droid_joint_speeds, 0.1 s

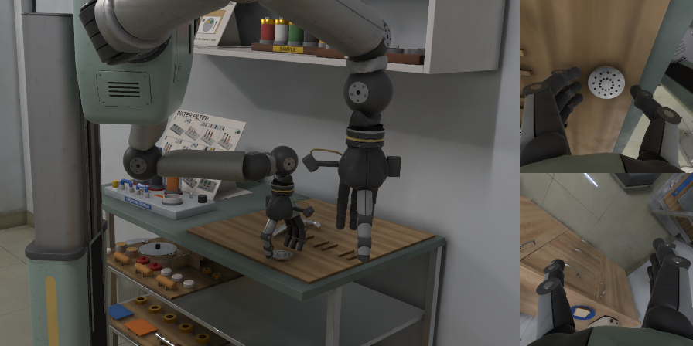R joints 116 53 -127 116 -70 7 59, 468 -302 281, 0 0 -100, 0 100 0, 126, tips 0 -75 145, 23 74 147, 0 74 147, -23 74 147. L joints -19 4 -1 115 28 -96 23, 345 283 39, 2 1 -100, -67 -75 -2, 74, tips 0 46 145, 23 -45 146, 0 -45 146, -23 -45 146. Torso joints 867. Base. Camera 341 -1278 614, -4 97 -23, 100 4 2

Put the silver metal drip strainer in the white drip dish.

[0.00, 0.00, 0.00, 0.00, 0.00, 0.00, 0.00, 0.00, 0.000, 0.000, 0.000, 0.000, 0.000, 0.000, 0.000, 0.000, 0.000, 0.000, 0.000, 0.000, 0.00, -0.05, 0.03, -0.07, -0.01, 0.07, -0.04, 0.41, 0.000, 0.000, 0.000, 0.000, 0.000, 0.000, 0.000, 0.000, 0.000, 0.000, 0.000, 0.000, 0.000, 0.000, 0.000, 0.00]
